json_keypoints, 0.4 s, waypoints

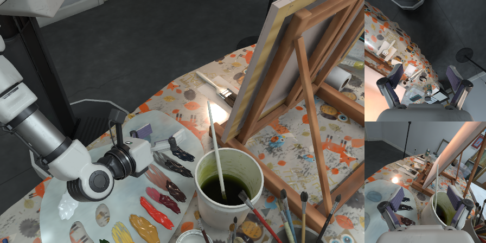R 554 -523 1028, 53 82 -23, 81 -41 42, 96. L 564 247 1175, 0 0 -100, 0 100 0, 96. Camera 644 -980 1607, -8 64 -76, 99 11 -1
{"right": {"points": [490.4, -621.0, 1055.7, 506.7, -499.4, 1003.6, 600.8, -546.5, 1052.4]}, "left": {"points": [563.8, 246.7, 1295.1, 563.6, 304.9, 1175.2, 563.6, 188.9, 1175.0]}}

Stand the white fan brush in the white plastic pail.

{"done": true}
